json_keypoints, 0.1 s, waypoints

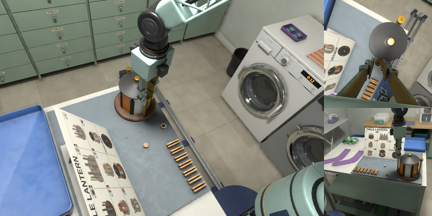R 427 -664 1007, 0 0 -100, -95 -32 0, 31. Camera 712 -229 1686, -38 -43 -82, -87 48 15
{"arm": {"points": [426.6, -663.4, 1127.4, 450.9, -655.7, 1007.4, 403.0, -672.0, 1007.4]}}

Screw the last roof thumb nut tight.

{"arm": {"points": [427.1, -663.7, 1127.1, 446.8, -668.4, 1007.1, 407.5, -660.0, 1007.0]}}
